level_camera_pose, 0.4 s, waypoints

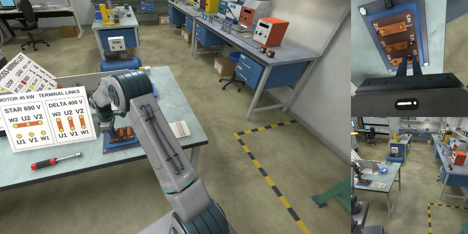R -334 652 567, 0 100 0, 14 0 -99, 14. Base. Camera 722, 0 68 73, 100 0 0
R417663392500600500514500401014 B500500500

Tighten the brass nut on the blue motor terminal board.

R417663391499600500506500400008
